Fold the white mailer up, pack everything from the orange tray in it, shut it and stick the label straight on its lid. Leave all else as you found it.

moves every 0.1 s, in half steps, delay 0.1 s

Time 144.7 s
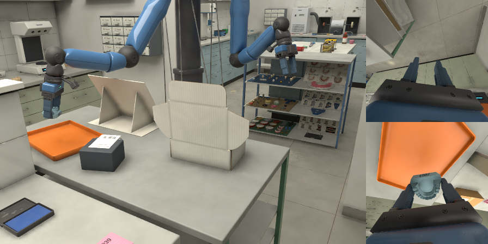C521 R370598544477597499500499400068e439553599 L626579616516593466590500544041e575572686

R590428429493482503500
R601438439494482501500
R611448449494480501500
R617462464494478501500
R621478476494478501500
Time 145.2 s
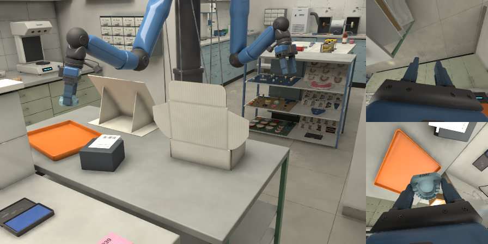C521 R397581527476596489517494402068e450555594 L626579616516593466590500544041e575572686

R629496492494480501500
R633508505494480501500
R631518516496480499500
R628524526496480499500
R625526528494480499500
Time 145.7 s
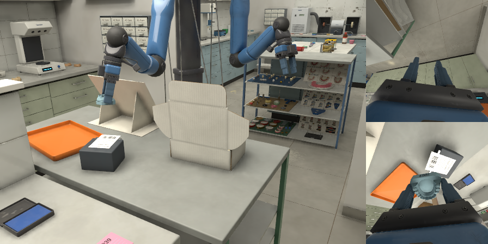C521 R432583527477595480536489407068e467564603 L626579616516593466590500544041e575572686

R624526523494480499500
R627526518496478499500
R632528513496478499500
R633530505498478500500
R630530498500476500500
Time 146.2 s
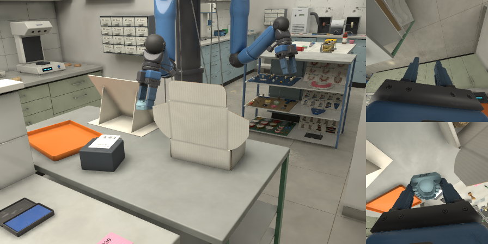C521 R467590533481594472553486417068e479570620 L626579616516593466590500544041e575572686

R624532485502476500500
R620534472504474501500
R614532455506474501500
R607530440506474503500
R601530427508472503500
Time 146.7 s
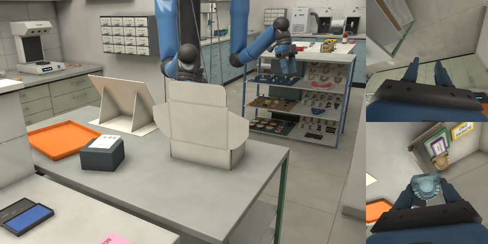C521 R499599525486595472572490431068e486569616 L626579616516593466590500544041e575572686

R598532420510472504500
R594534420512474504500
R586538426510474504500
R567560446506480503500
R546582467504488501500
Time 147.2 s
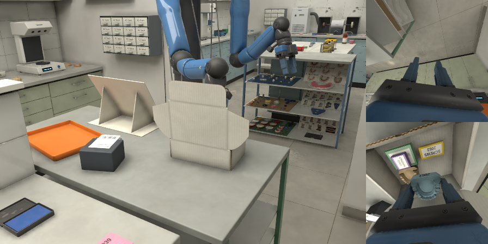C521 R524610504488597478586500450068e499558593 L626579616516593466590500544041e575572686

R523580483
R507566493
R501550496498498500500
R498534498
R500514498
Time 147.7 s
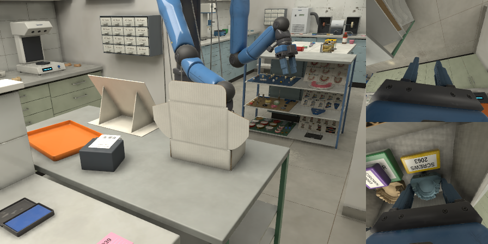C521 R528629501488597479588501453068e504551584 L626579616516593466590500544041e575572686

hold
R500508502
hold
R500500498
hold
hold
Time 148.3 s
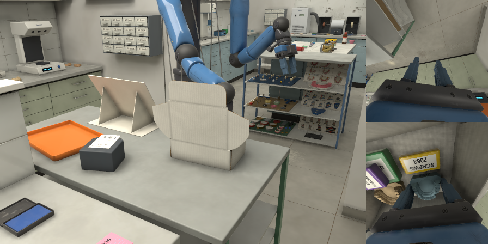C521 R528629500488597478588500453068e504550583 L626579616516593466590500544041e575572686

hold
hold
R500502502500500500514
R500502502500500500509
hold
hold
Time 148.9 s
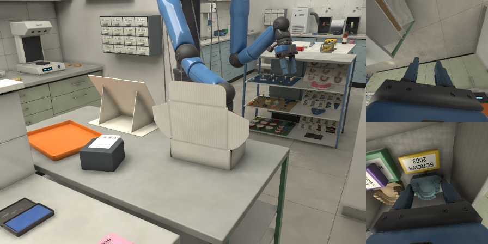C521 R528629500488597478588500453071e504550583 L626579616516593466590500544041e575572686

R500488498500496500500
R501458496498484500500
R498432500496470499500
R490420515494458499500
R483420532494448499500
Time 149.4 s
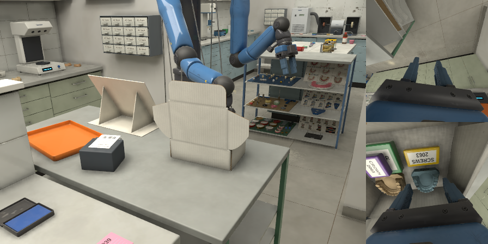C521 R528621500491597476594500465077e502554587 L626579616516593466590500544041e575572686

R488438561494438499500
R501458583492432499500
R525458583492432501500
R549448573492432501500
R564440569492432499500
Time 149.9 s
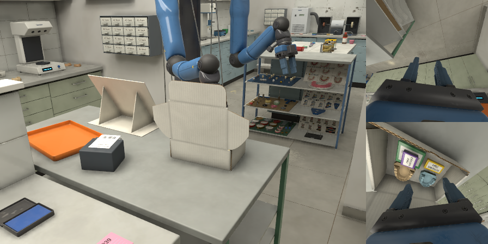C521 R528605517509594468598498522077e493566607 L626579616516593466590500544041e575572686

R567440565492436499500
R542462541496460499500
R514488514500486500500
hold
hold
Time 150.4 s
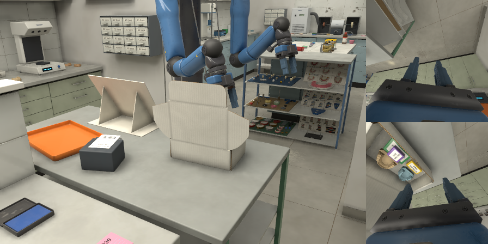C521 R541593530522593470579501561077e493568613 L626579616516593466590500544041e575572686

B501501498
B503505491
B506511481
B509516471
B512521462
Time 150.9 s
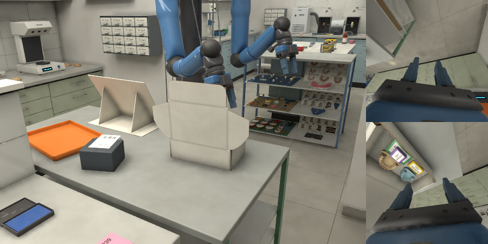C521 R538593529522593470581500559077e493568614 L626578613515593466591500541041e578572684

B515526453
B518530446
R502500498 B520533439
B522536433
B524538428
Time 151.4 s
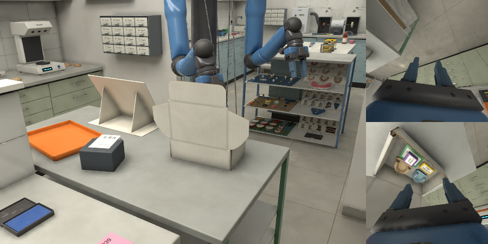C521 R527593526516593466591500543077e499568618 L629579592508593463597500523041e595572671

B526540424
B527541422
B527542421
B526541422
B525541423
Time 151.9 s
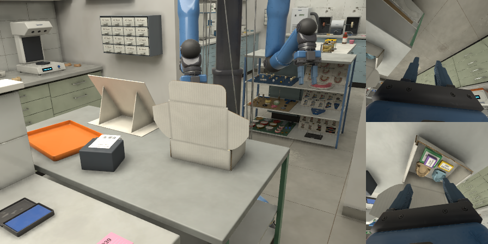C521 R509593525505593463599500515077e508567621 L626579559497593463600500494041e616572644

B525539427
B523537431
B521534436
B519531442
B516527451
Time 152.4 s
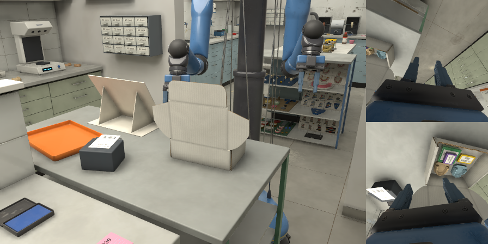C521 R492594529495593463599500487077e517568622 L613579530487593465594500467041e628572615

B513522459
B510517467
B507512477
B504507487
hold
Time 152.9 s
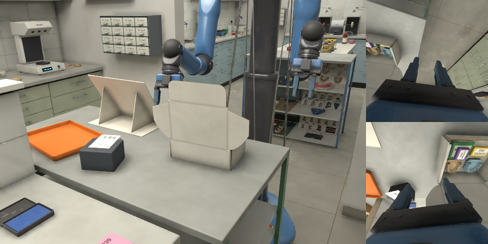C521 R484594533489593464596500472077e522568622 L604579516482593467588500453041e630572598

hold
hold
hold
hold
hold
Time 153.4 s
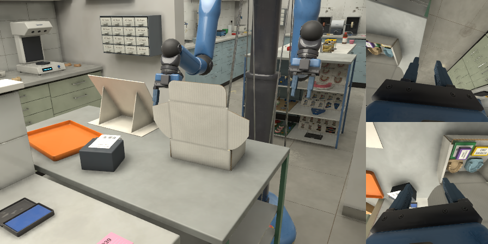C521 R483593534489593464596500472077e522567622 L603579516482593467588500453041e630572597

R490494486496478497471 L468504469499526506507
R482488473491456493500 L438508442500552510500
R477486468491448491500 L428508432500560512500
R479488466491448493500 L430506432500560514500
R481486469489448492500 L431504435500562514500
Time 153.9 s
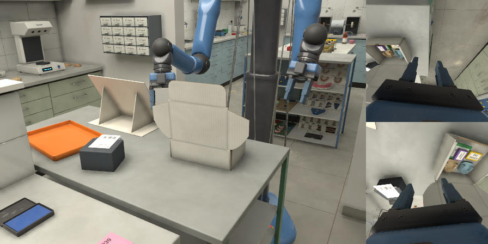C521 R480591530504591459600495498063e517565617 L592580506467591475569505428048e627571585

R482484471489448492500 L431502437500562512500
R482482473491448493500 L431500439500560514500
R482482475491448493500 L430500441500560514500
R482482475489448492500 L429502438498562514500
R484486473491448493500 L429504438498560514500
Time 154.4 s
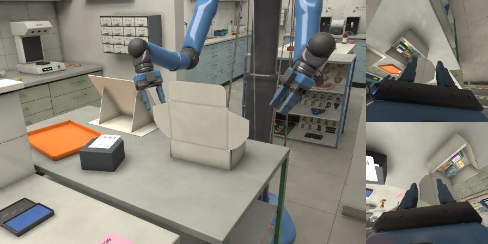C521 R475587521532586460587490548048e504556606 L573581488449586501517512402048e621564559

R488492474493454493500 L436506443498554512500
R492498476493460495500 L445506449498550510500
R497502479493464495500 L450512460498544510500
R508510477493468495500 L451526474499534508500
R514520478494472497500 L452538486499526506500
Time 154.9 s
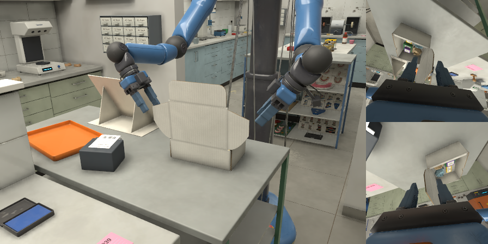C521 R472586514553580471559490580048e491541593 L556584474447580528466510407048e611545533

R521528485496482497500 L455540501499516504500
R522530489 L462538512
R515520494 L480524513
R506506499500500502500
hold
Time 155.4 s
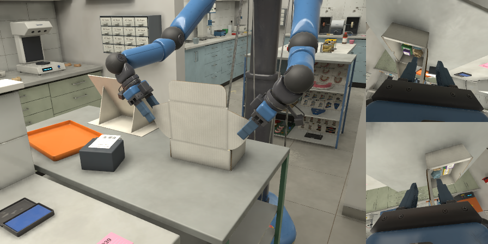C521 R476593510558578477547491588048e490533586 L545593474449578535454509412048e604536527

L500498500
hold
hold
L498500500
L498498502
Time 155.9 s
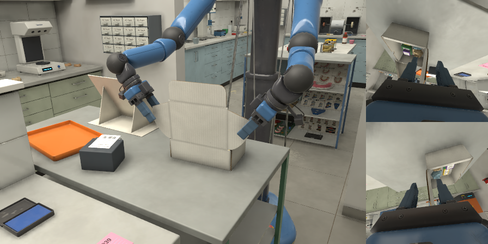C521 R476593510558578477546492588048e490533586 L545593474448578535454509412048e604536528

L498498502
hold
hold
hold
R500498500500500500460 L500500500500500500460
R500498502500500500460 L500500500500500500460
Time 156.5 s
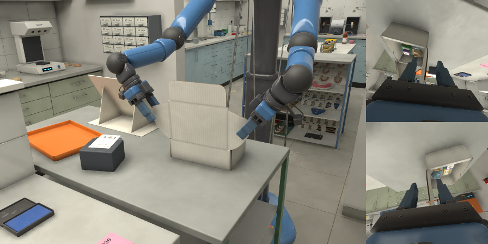C521 R476593510558578477546492588048e490533586 L545593474448578535454509412048e604536527

R500500502500500500460 L502498500500500500460
L502498502500500500460
R500498500500500500460 L500500502500500500472
R500498500500500500470 L500500500
hold
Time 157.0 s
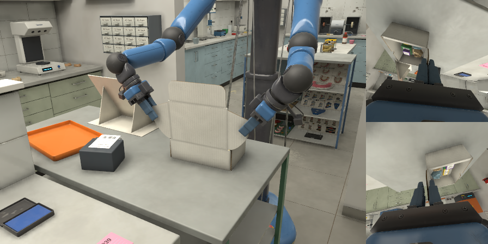C521 R476593510558578477546492588009e490533586 L545593474449578535454509412006e604536527

hold
hold
hold
R504502503500510502500 L502500502498492500500
R509502509500524502500 L507500509496478497500
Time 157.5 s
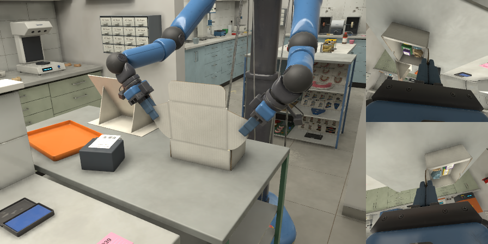C521 R476593510557578477547492588006e490533586 L545593474448578535454509411006e604536527

R513504518502534502500 L512500516496466497500
R517506521499540504500 L513500520496458497500
R519506519499546504500 L511500520496454497500
R522506518501548504500 L507498521496452497500
R524506518501548504500 L503498523496450497500
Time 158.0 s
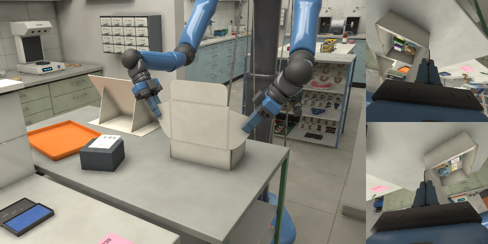C521 R480592514543580457576494565006e501552601 L547593478441580512489506401006e610553544

R526506516499550504500 L498500524494450497500
R526506514499550504500 L496500526494452497500
R527506510499548504500 L494502527496452497500
R525506506498548502500 L494502527496452499500
R526506504498548502500 L492502525496452499500
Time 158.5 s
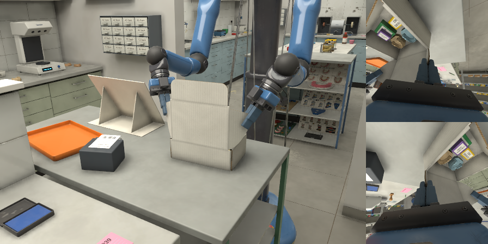C521 R486592518515580442597499523006e516565616 L547593485444580480536502407006e615565564

R526506504498548502500 L490502525496452501500
R526508502496548501500 L486504522496452501500
R528508500495550503500 L484504522495450503500
R529508498496550501500 L482504522497450504500
R527508494496550501500 L481502519497450504500
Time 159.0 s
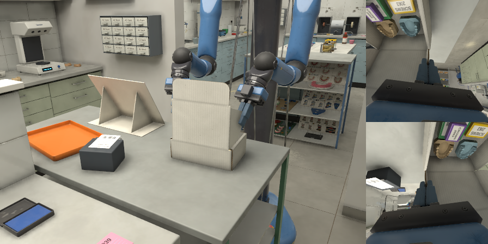C521 R493593519484577439597501476006e527569626 L545594491459577452575499434006e617569579

R526506492494552501500 L479504517497450504500
R525506494492550501500 L479504515495452505500
R518512503487532504500 L489508517491468509500
R512516512481512507500 L503512519482490511500
R509520520478500511500 L511516520478502513500
